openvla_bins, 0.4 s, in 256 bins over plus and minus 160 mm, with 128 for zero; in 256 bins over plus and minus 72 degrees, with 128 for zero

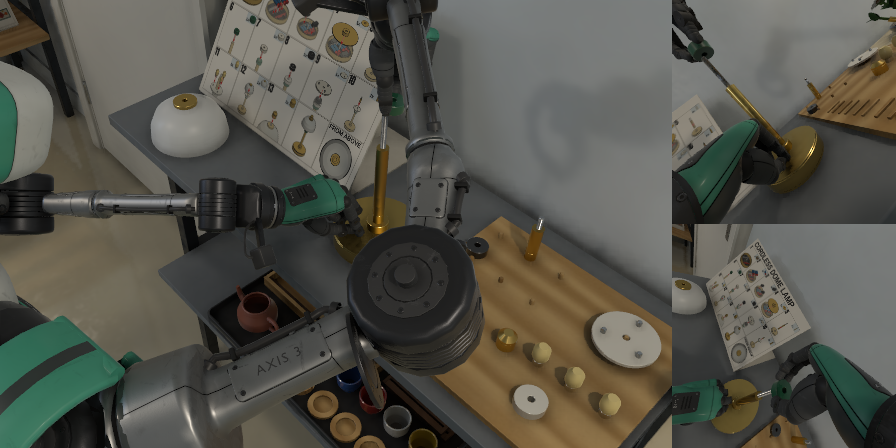R 66 -166 899, 0 71 70, 17 -69 70, 25, tips 14 25 124, 23 62 125, 6 67 126, -10 43 56, -22 42 51. L 23 15 1046, 47 47 75, -80 59 12, 0, tips 9 -54 119, 16 -58 127, 6 -44 70, -10 -42 61, -21 -40 56. Base. Camera 770, 1 -71 -71

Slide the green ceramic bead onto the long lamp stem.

126 129 129 128 128 128 25 128 128 128 128 128 128 128 128 128 128 128 128 128 128 128 128 128 128 128 128 128 1 128 128 128 128 128 128 128 128 128 128 128 128 128 128 128 128 128 128
